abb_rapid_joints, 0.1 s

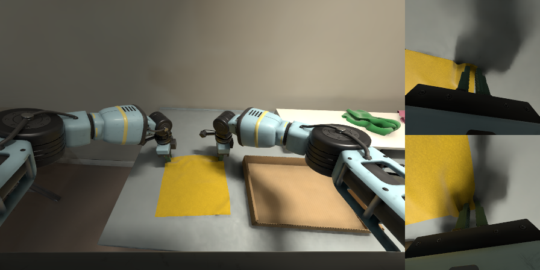R joints 98 13 -100 64 85 -74 -38, 566 -85 14, -2 0 -100, 100 1 -2, 14. L joints 107 21 -116 71 -83 64 -40, 561 158 13, -3 0 -100, 100 1 -3, 13. Torso joints 455. Base. Head 0 46. Camera 165 0 572, 70 0 -72, 0 -100 0
T_ROB_R: MoveAbsJ [97.8,13.1,-100.0,63.6,85.3,-74.0,-38.3], vmax, fine, tool0;
T_ROB_R: g_MoveTo 13.5;
T_ROB_L: MoveAbsJ [106.7,21.3,-115.9,71.4,-83.2,64.1,-40.4], vmax, fine, tool0;
T_ROB_L: g_MoveTo 13.4;
Set_torso [455.1];
Set_base [0.0,0.0,0.0];
Set_head [-0.1,45.7];

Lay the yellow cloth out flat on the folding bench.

T_ROB_R: MoveAbsJ [97.8,13.4,-100.1,64.3,85.2,-74.1,-37.8], vmax, fine, tool0;
T_ROB_R: g_MoveTo 9.6;
T_ROB_L: MoveAbsJ [106.8,21.6,-116.1,72.3,-83.5,63.7,-39.7], vmax, fine, tool0;
T_ROB_L: g_MoveTo 9.4;
Set_base [0.0,0.1,0.0];
